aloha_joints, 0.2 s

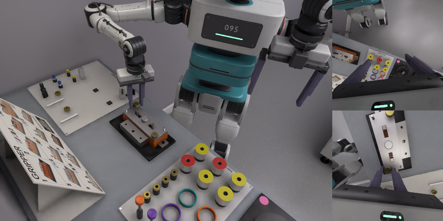R joints 68 71 -70 129 84 -93 -161, 346 -288 928, 0 0 -100, 61 -79 0, 32. L joints 135 37 -107 99 -54 96 -121, 407 167 1174, 0 0 -100, 0 100 0, 128. Torso joints 385. Base. Camera 1012 -13 1613, -69 -15 -71, -29 95 8
[2.349, 0.645, -1.861, 1.723, -0.941, 1.684, -2.119, 1.00, 1.182, 1.236, -1.225, 2.245, 1.460, -1.627, -2.818, 0.25, 0.385, 0.000, 0.000, 0.000]

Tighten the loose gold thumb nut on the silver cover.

[2.348, 0.645, -1.861, 1.723, -0.941, 1.684, -2.119, 1.00, 1.183, 1.233, -1.225, 2.245, 1.458, -1.630, -2.814, 0.19, 0.385, 0.000, 0.000, 0.000]
